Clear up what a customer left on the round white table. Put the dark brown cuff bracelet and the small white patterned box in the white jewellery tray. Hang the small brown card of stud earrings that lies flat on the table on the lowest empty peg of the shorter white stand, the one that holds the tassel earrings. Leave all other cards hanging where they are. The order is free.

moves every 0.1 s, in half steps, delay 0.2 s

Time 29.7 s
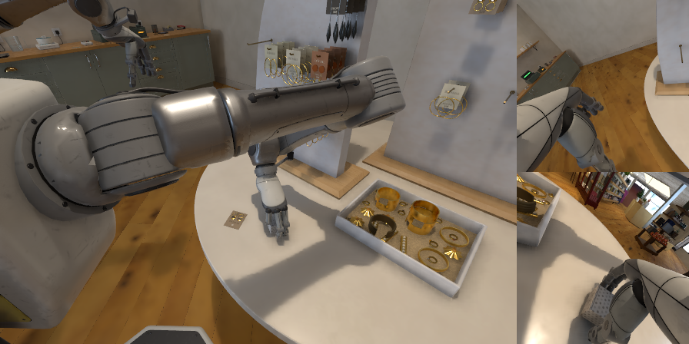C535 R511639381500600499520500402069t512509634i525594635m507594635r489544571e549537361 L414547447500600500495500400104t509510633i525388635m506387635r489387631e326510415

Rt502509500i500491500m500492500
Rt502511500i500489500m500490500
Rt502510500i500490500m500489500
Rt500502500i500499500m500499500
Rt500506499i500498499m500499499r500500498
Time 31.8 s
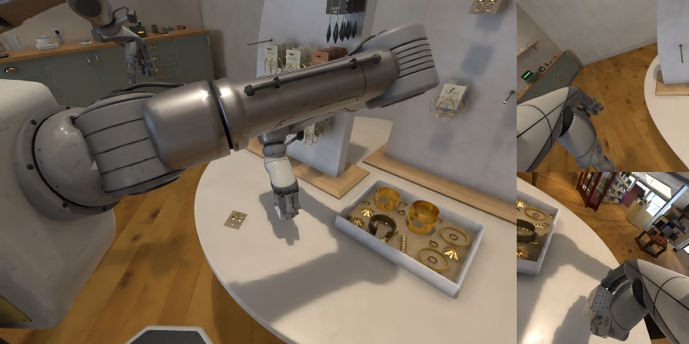C535 R519620378500600500521500402045t514520634i526581635m507582635r489547560e553525351 L414547447500600500495500400104t509510633i525388635m506387635r489387631e326510415

R605496462499496498500t500514497
R605496462499496498500t500514497
R603494461501496497500t500514498
R602494462501496497500t500514498
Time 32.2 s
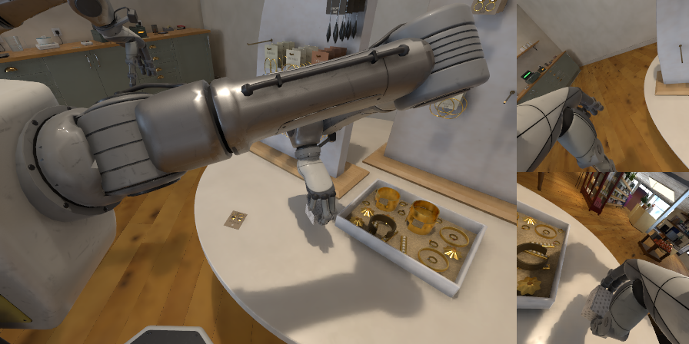C535 R541620371499600500524500403045t514521634i526581635m507582635r489547560e556519336 L414547447500600500495500400104t509510633i525388635m506387635r489387631e326510415

R605496462501496497500t500514498
R606496464501496497500t500514497
R603494464502496499500t500514497
R603494464500496500500t500514497
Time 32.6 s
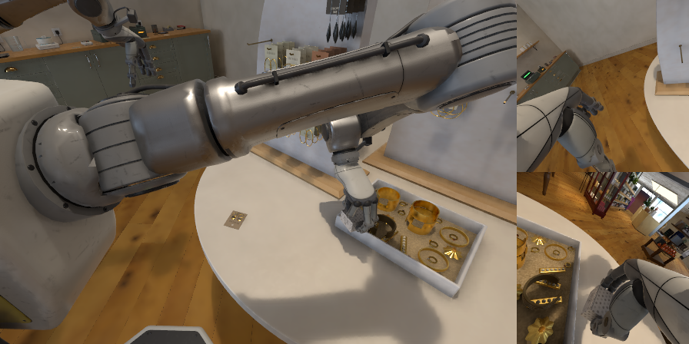C535 R563619363500600499526500404045t514520634i526581635m507582635r489547560e556515325 L414547447500600500495500400104t509510633i525388635m506387635r489387631e326510415

R605494462501494497500t500514498
R603496464501494497500t500514498
R603496464t500514498
R600498466501496497500t500514497
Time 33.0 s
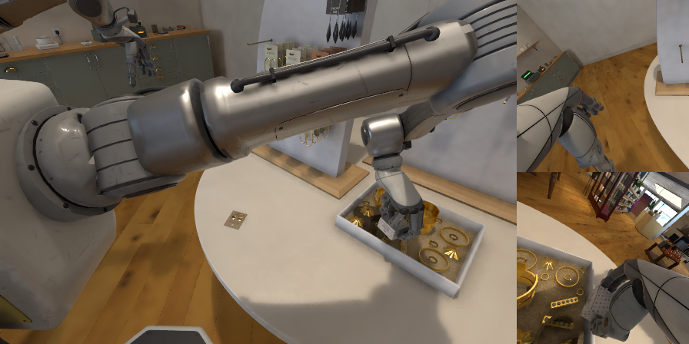C535 R585619356499600499530500405045t514520634i526581635m507582635r489547560e556513320 L414547447500600500495500400104t509510633i525388635m506387635r489387631e326510415

R591504467501496497500t500514497
R566524476t500514497e504520524
R539544486501498497500t500514498i499493499e505530537
R517560496t500514498
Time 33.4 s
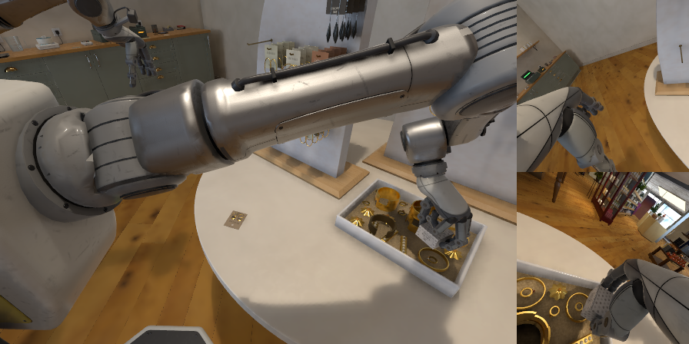C535 R605620349499600499532500405045t514521634i526581635m507582635r489547560e557514319 L414547447500600500495500400104t509510633i525388635m506387635r489387631e326510415

R503562498t500514498
R497548499t500514497
R496528498t500514497
R496512498t500514497
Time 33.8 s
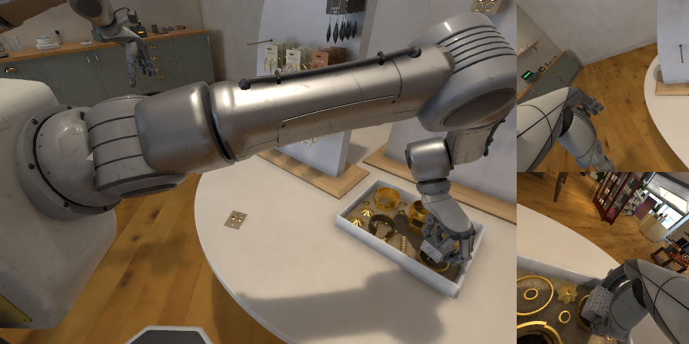C535 R608632348500600499532499405045t514520634i526581635m507582635r489547560e558521326 L414547447500600500495500400104t509510633i525388635m506387635r489387631e326510415

R496506498t500514498
R497502499t500514498
Rt500514498
Rt500514498
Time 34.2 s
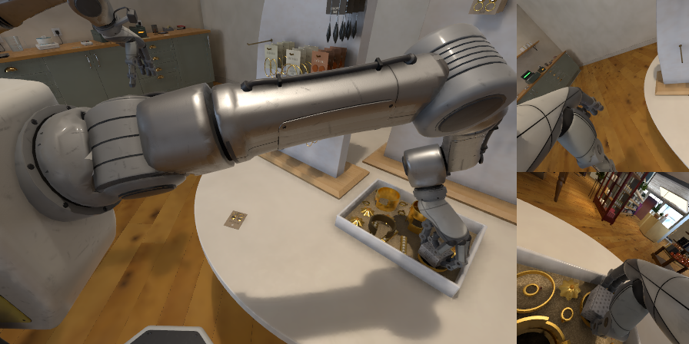C535 R608635348500600499533499405045t514521634i526581635m507582635r489547560e558523328 L414547447500600500495500400104t509510633i525388635m506387635r489387631e326510415

Rt500514498
Rt500510499i499495500m500495499
Rt500503500i500498500m500498500
Rt500499500i500500499m500501500
Ri500501500
Ri500501500m500501500
Rt500499500i500501500m500501500
Rt500497500i500503500m500503500
Rt499496500i500504500m500504500
Ri500503500m500503500r500499502
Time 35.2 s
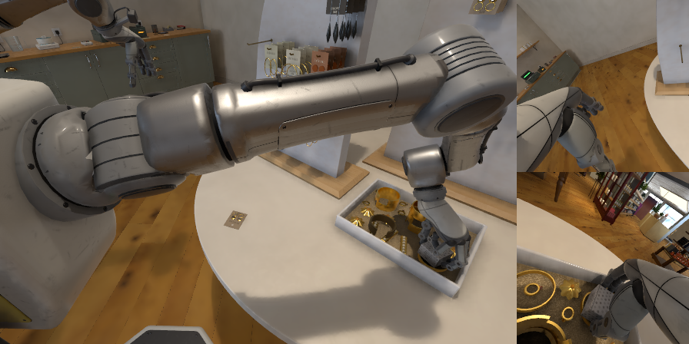C535 R608635348500600499533499405049t513518634i526583635m507584635r489547560e558524328 L414547447500600500495500400104t509510633i525388635m506387635r489387631e326510415

Ri500501500m500501500r500498505
Rr500499506
Rr500499506
Rr500499505
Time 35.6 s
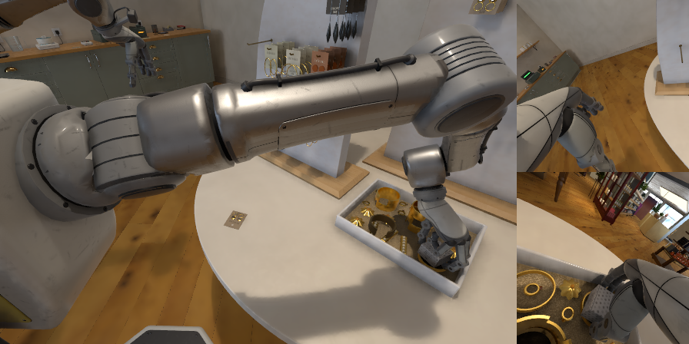C535 R608635348500600499533499405056t513515634i526587635m507587635r489545564e558524328 L414547447500600500495500400104t509510633i525388635m506387635r489387631e326510415

Rr500498504
Rr500499503
R499494498
R499476498
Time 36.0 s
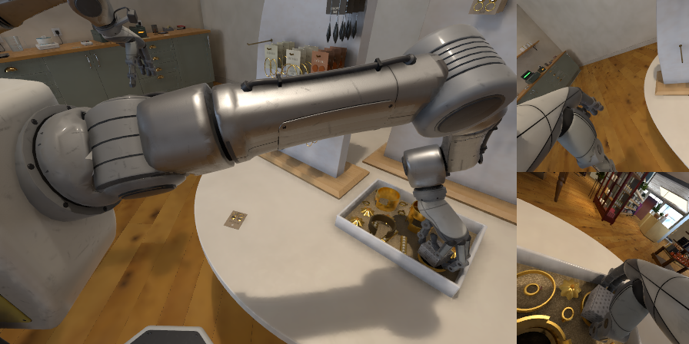C535 R608635348500600499533499405056t513515634i526587635m507587635r489544570e558524328 L414547447500600500495500400104t509510633i525388635m506387635r489387631e326510415

R496454498
R491430494
R487414487
R481424482
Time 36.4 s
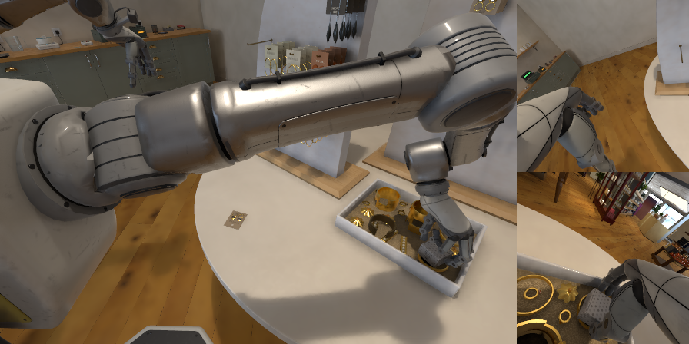C535 R608629348500600499533499405056t513515634i526587635m507587635r489544571e558521326 L414547447500600500495500400104t509510633i525388635m506387635r489387631e326510415

R480446480
R487472487
hold
R497498499
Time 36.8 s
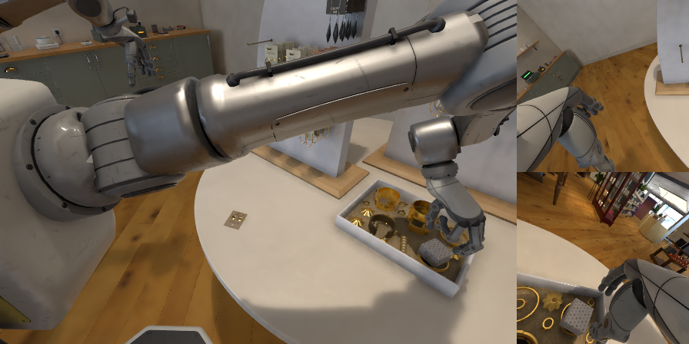C535 R605616345501600500533500405056t513515634i526587635m507587635r489544571e556511316 L414547447500600500495500400104t509510633i525388635m506387635r489387631e326510415

hold
Ri500501500
Rt500497500i499504501m499495498
Rt498490501i496512502m498480488
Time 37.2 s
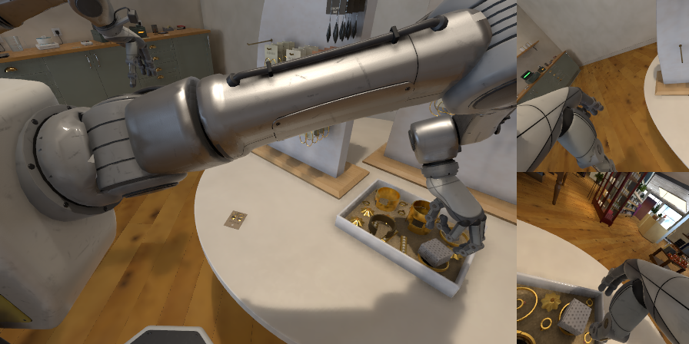C535 R604616345500600499533499405056t513515634i526587635m507587635r489544571e556511315 L414547447500600500495500400104t509510633i525388635m506387635r489387631e326510415

Rt497482501i494519501m498466469
Rt497480499i494517499m500467455
Rt498486498i494512497m500483462
Rt499493498i498506498m501494481
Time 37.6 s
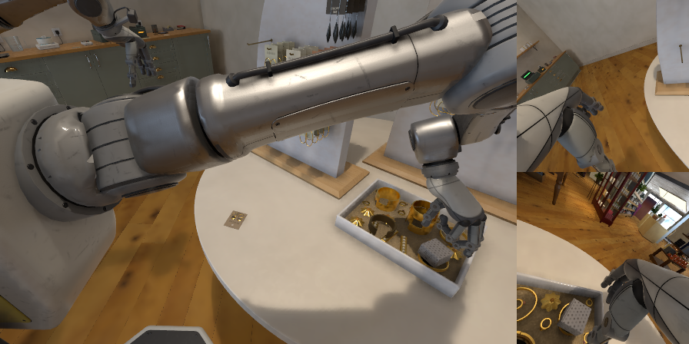C535 R604615345500600499532499405065t510500635i521604637m506558613r489544571e556511315 L414547447500600500495500400104t509510633i525388635m506387635r489387631e326510415

Ri498504499m501498492
Ri499503499m501499495
Rt500503501i498498501
R493498500500506500500t501507501i499494501
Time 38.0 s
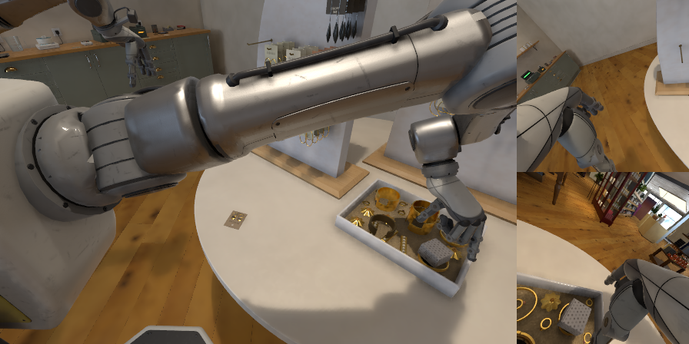C535 R604615345500600499533499405073t509490633i517611635m506547583r489544571e556511315 L414547447500600500495500400104t509510633i525388635m506387635r489387631e326510415

R483498504500512500500t502510501i500490501
R472500509502522499500t502511500i500490500
R463502513502530499500t501509500i500490500
R458502516500536500500t502509498i500490497
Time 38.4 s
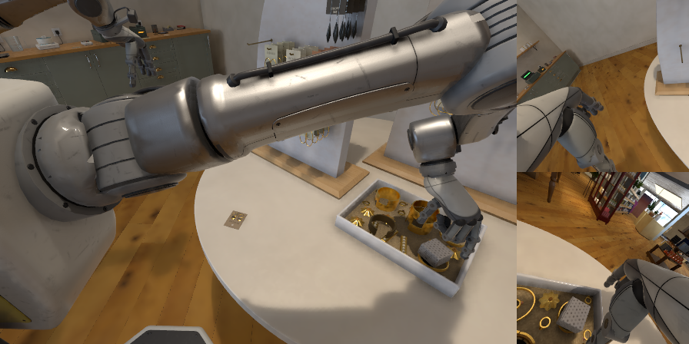C535 R602616345500600499527499404060t510499634i516603636m507547580r489544571e556511316 L414547447500600500495500400104t509510633i525388635m506387635r489387631e326510415

R453504516500540500500t502509494i500490493
R453504516499540498500t502510491i500490490
R455504515499540498500i500496495
R453502516500540500500t501504495i500496496
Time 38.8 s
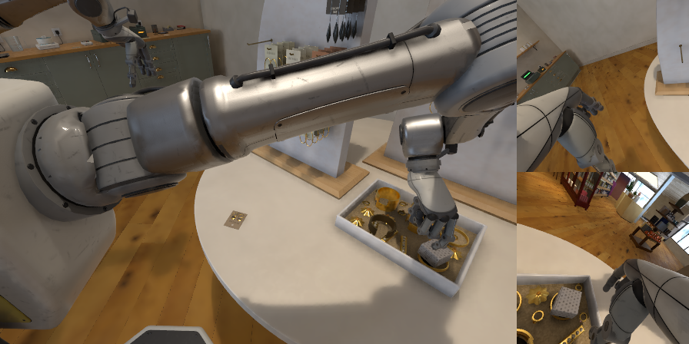C535 R594617349501600500501500400040t513512631i516589630m507547580r489544571e556513318 L414547447500600500495500400104t509510633i525388635m506387635r489387631e326510415

R453504516500540500500t500502500i500498500
R453504516500540500500t500504502i501494499m500500498r500500498
R453504516500540500500t500500499i500500498m499500500r500499500
R451502516500538500500t499500500i500500499r500500501
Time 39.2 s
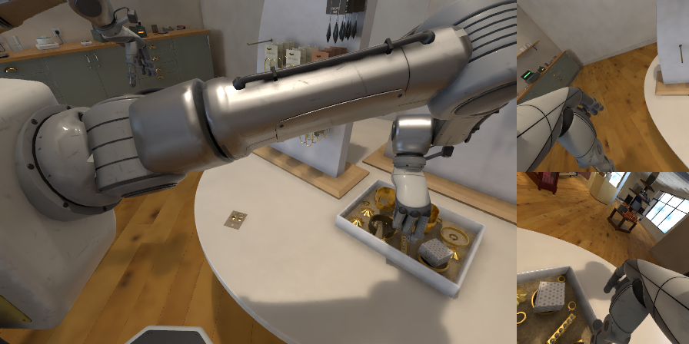C535 R585618353503600499473499404032t514517625i516583626m507547580r489544571e557515321 L414547447500600500495500400104t509510633i525388635m506387635r489387631e326510415

R449504517500538500500t500504499i500497499m500500499r500500499
R447504518502540499500t500500499i500501500m500500501r500500501
R447504521500540500500t500503499i500497499m501500500r500500499
R444504520499540498500t500498498i500503500m500500501r500500501
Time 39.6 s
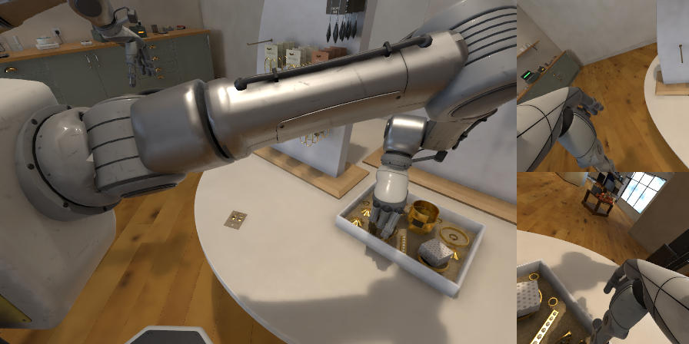C535 R575619357503600497447499415028t514519625i517580624m506547579r489543570e557516322 L414547447500600500495500400104t509510633i525388635m506387635r489387631e326510415

R442506521499540498500
R441504520499540498500
R440504522499538498500
R440506522499538498500
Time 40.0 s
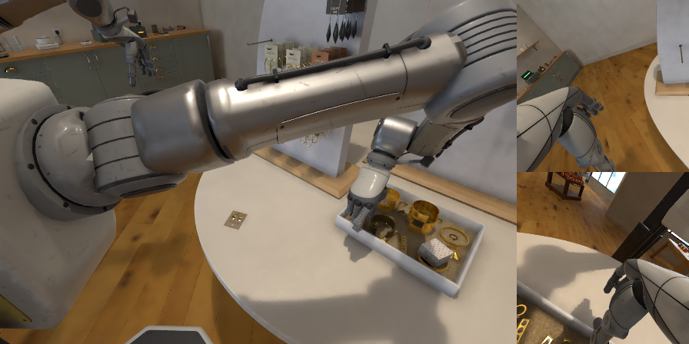C535 R564621361504600495425500434030t514519623i517583624m507547580r489543571e557517323 L414547447500600500495500400104t509510633i525388635m506387635r489387631e326510415

R438506522498540501500
R434506524498540501500
R431506526497540499500e499500510
R428506528496540498500
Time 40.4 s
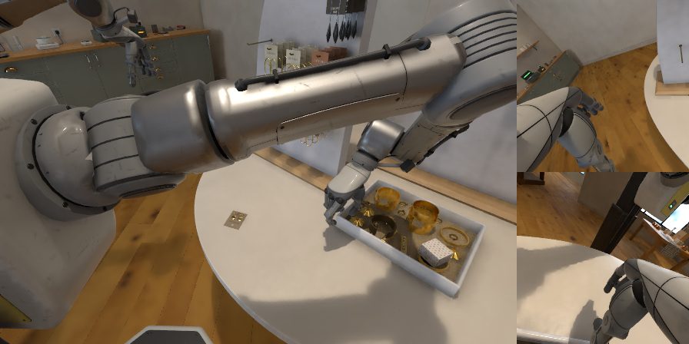C535 R551622366503600492409499458030t514518623i517583624m506547580r489543571e557517323 L414547447500600500495500400104t509510633i525388635m506387635r489387631e326510415

R422506530496538498500
R415508532496538501500
R412510534494538502500
R409510536494538502500
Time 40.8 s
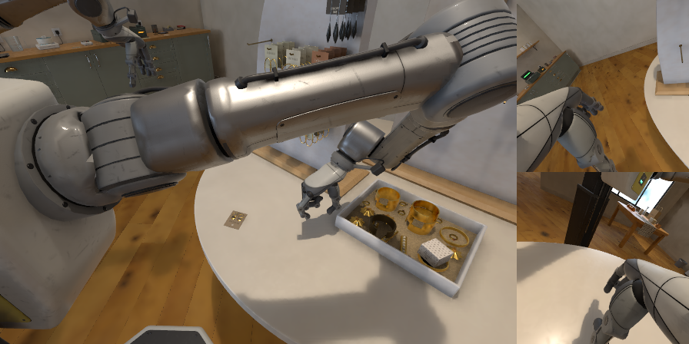C535 R536624372502599487401500484031t514518623i517583624m506547580r489543571e557517324 L414547447500600500495500400104t509510633i525388635m506387635r489387631e326510415

R405510538493538500500
R401510539491534501500
R399510540491530501500
R398510541492526503500e492528558
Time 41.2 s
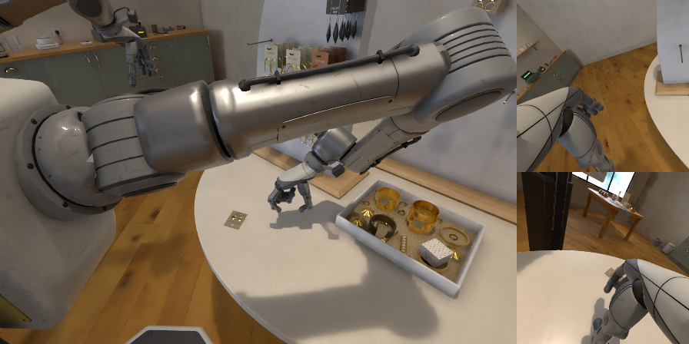C535 R517626380498598481401500511031t514518623i517583624m506547580r489543571e557520328 L414547447500600500495500400104t509510633i525388635m506387635r489387631e326510415

R396512542491524504500e489528567
R394512543489522505500
R398514541489518505500
R415524532492514503500
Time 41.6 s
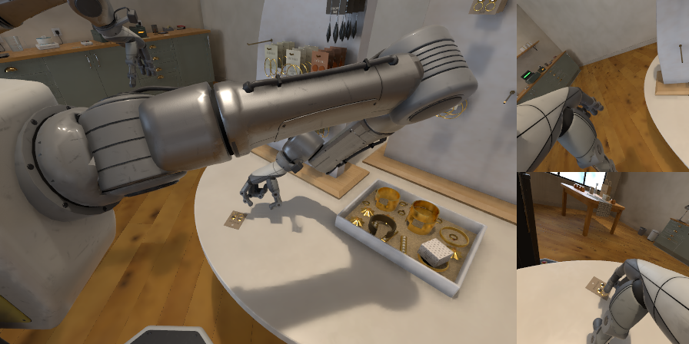C535 R496629388492596473404500529031t514518623i517583624m506547580r489543571e556525339 L414547447500600500495500400104t509510633i525388635m506387635r489387631e326510415

R442536521497510502500
R471536510
R489528502501502502500
R496514498
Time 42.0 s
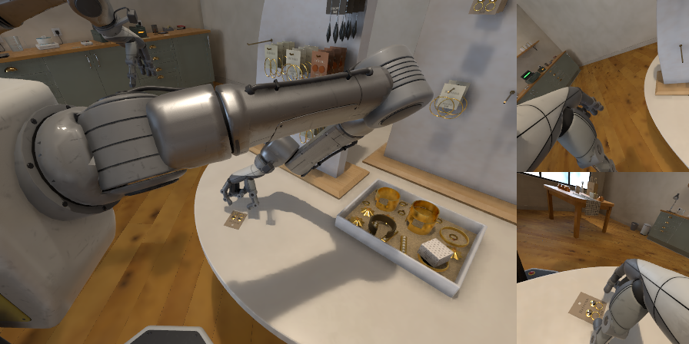C535 R481635395487594468407500538031t514518623i517583624m506547580r489543571e553532352 L414547447500600500495500400104t509510633i525388635m506387635r489387631e326510415

hold
R499500498
hold
R499498498
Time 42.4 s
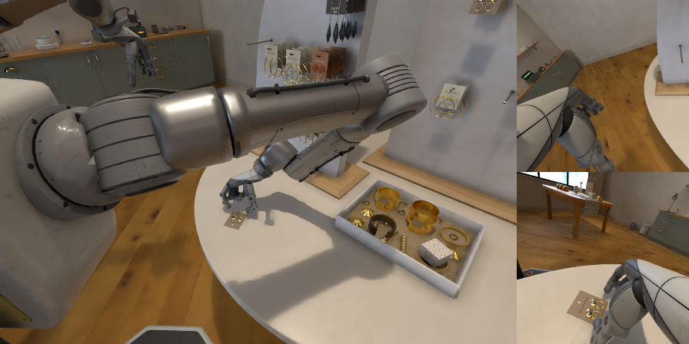C535 R480638395486594468408499538031t514518623i517583624m506547580r489543571e552536353 L414547447500600500495500400104t509510633i525388635m506387635r489387631e326510415

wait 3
R496506498499500498500
R496516498
R496522498
R497520499
